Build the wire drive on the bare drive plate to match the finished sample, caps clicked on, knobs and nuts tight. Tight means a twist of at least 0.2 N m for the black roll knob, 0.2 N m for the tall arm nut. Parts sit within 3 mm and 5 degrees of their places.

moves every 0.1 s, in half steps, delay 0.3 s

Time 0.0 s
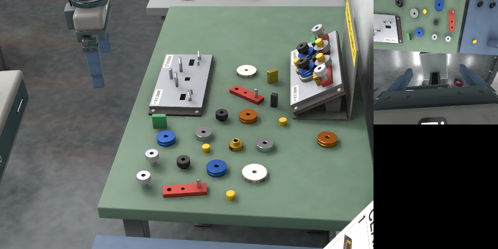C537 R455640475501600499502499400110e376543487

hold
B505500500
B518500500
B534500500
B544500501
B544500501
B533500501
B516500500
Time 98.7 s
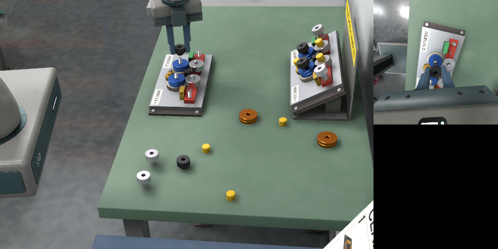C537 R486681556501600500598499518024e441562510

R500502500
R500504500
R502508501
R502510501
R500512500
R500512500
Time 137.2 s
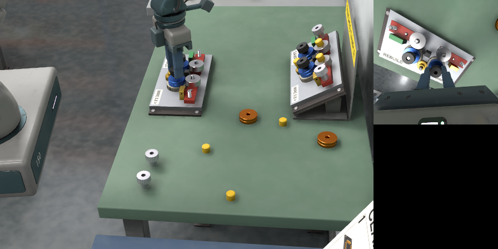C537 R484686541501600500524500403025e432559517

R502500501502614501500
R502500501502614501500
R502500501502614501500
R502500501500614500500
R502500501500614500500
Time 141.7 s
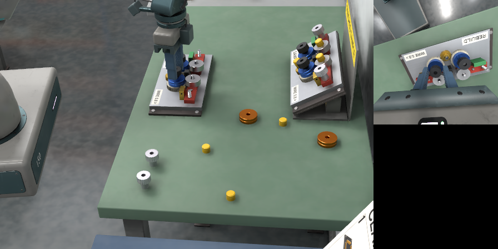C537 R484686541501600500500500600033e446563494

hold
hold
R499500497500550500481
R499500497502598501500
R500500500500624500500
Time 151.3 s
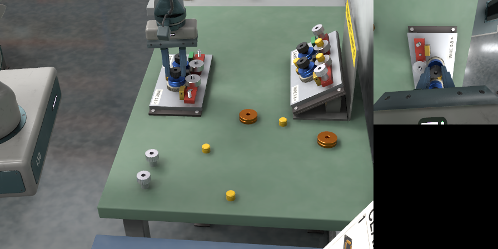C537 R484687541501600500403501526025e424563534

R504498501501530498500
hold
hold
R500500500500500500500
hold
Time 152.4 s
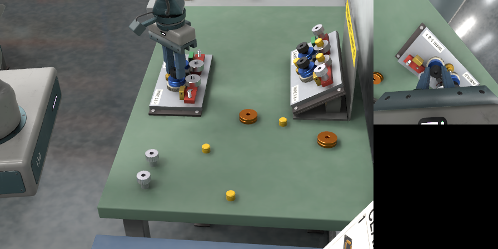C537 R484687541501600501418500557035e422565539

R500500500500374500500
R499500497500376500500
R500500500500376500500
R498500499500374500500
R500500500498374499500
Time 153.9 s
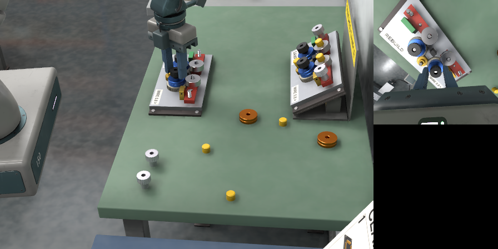C537 R484686541502600501586499449033e437559510

R500500500498376499500e518506471
R498502499500376500500
R500500500500376500500
R501500498500374500500
R500500500500374500500
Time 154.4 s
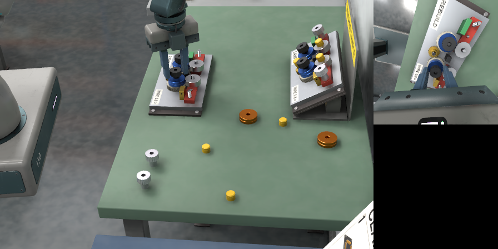C537 R484687541501600501584498554033e442561501

R499500502500376500500
R500500500500384500500
R500500500500424500500
R500500500500470500500
hold
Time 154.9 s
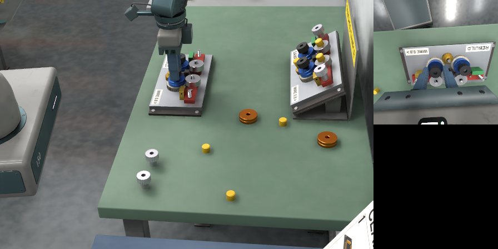C537 R484686541501600501483500599033e448564491

R500500500500500500500
hold
hold
R498500499500550500481
R498500499500600500500e476482540
R499498502500624500500
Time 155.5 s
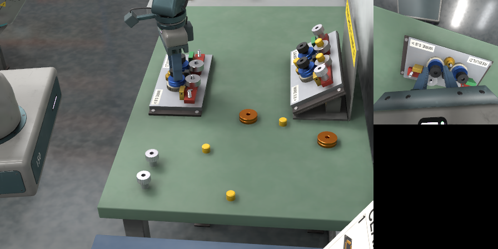C537 R484686541501600501477500597033e449565489

R500498500500626500500
R500498500500626500500
R500498500500626500500
R500498500500624500500
R500498500500624500500
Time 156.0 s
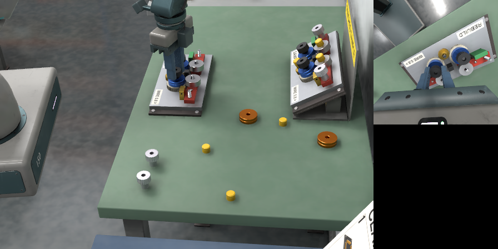C537 R484687541501600501569499572025e443561499

R500498500500626500500
R500498500500626500500
R500498500500624500500
R500498500502624501500
R500498500502626501500
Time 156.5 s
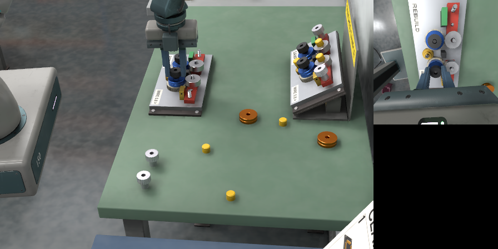C537 R484687541501600500595499470025e438560508

R500498500500626500500
R500498500500626500500
R500498500500624500500
R500498500502624501500
R500498500502624501500
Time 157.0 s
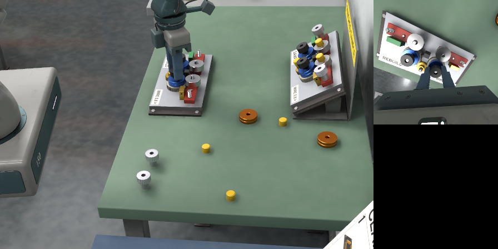C537 R484687541501600500505500400025e433559517

R500498500502626501500
R502498501500626500500
R502498501500626500500
R502498501500624500500e476510544
R502498501501624498500
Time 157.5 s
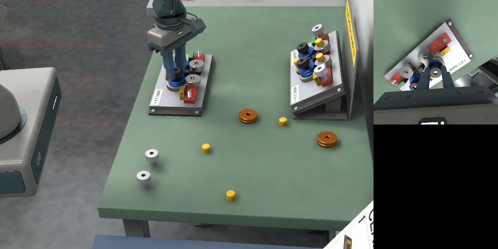C537 R484687541501600501419501442025e429561526

R502498501501624498500
R502498501500626500500
R502498501502618501500
R502498501501576498500
R502498501501530498500
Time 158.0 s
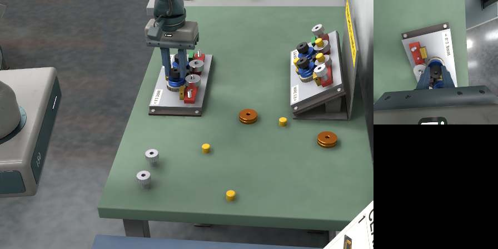C537 R484687541501600500411501546025e423564537

hold
hold
R502498501500450500510
R502498501500400500508
R501498498498374499500
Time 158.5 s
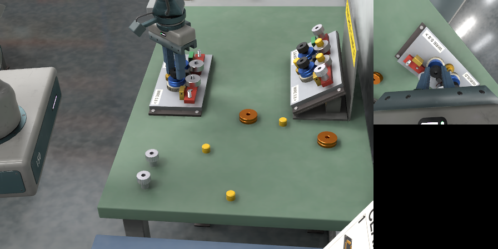C537 R484687541501600501432500574025e421565540

R499500497498372499500
R498500499500374500500
R500500500500374500500
R501500498500376500500
R498500499500376500500
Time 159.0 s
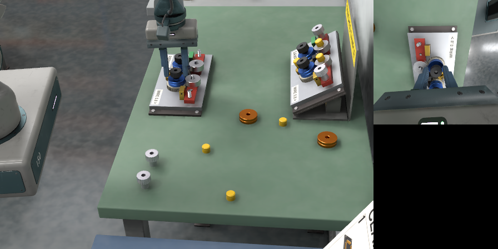C537 R484687541501600500401501483033e426562530

R500500500500376500500
R500500500498374499500
R500500500498374499500
R500500500500374500500
R500500500500376500500
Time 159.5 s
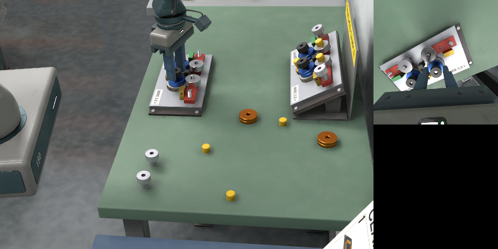C537 R484687541502600500482501402033e431560521

R500500500500376500500
R498500499500376500500
R498500499498376499500
R498500499498376499500
R499500502500374500500e516504472
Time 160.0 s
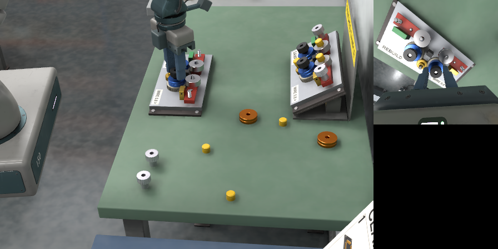C537 R484687541501600501573500431033e436559511

R500500500500374500500
R501500498500374500500
R499500497500376500500
R500500500500376500500
R500500500498376499500
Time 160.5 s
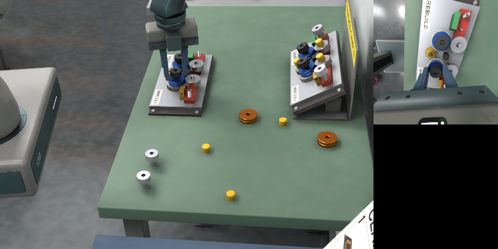C537 R484687541501600501594499535033e441560503

R500500500498374499500
R500500500500374500500
R500500500500384500500
R500500500500426500500
R500500500500470500500
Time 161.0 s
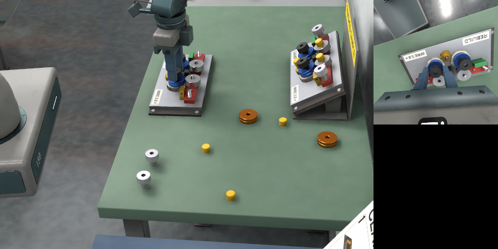C537 R484687541501600500511500599033e447563493

hold
hold
R500500500502548501481
R500500500502596501500
R499500502500620500500
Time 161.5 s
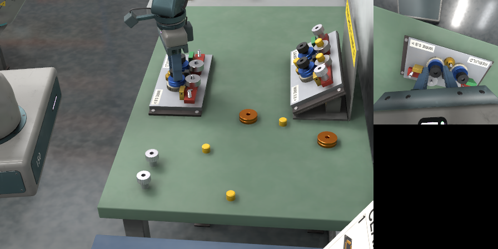C537 R484687541501600500479500598033e449565490

R499500502500622500500
R500500500500622500500
R500500500500622500500
R500500500500620500500
R500500500500620500500
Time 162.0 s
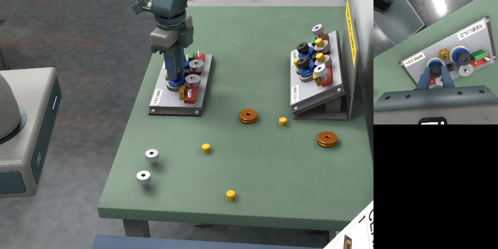C537 R484687541501600501567499574025e444562499

R500500500500622500500
R500498500502622501500
R500498500502620501500
R500498500500620500500
R500498500500622500500
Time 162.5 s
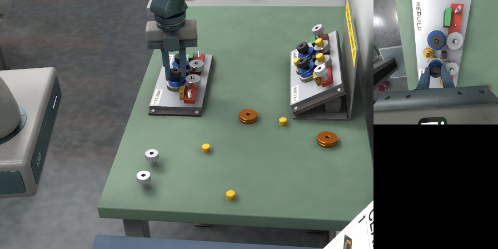C537 R484687541501600501597499477025e439560507

R500498500500622500500
R500498500502620501500
R502498501502620501500
R502498501500622500500
R500498500500622500500e477504542
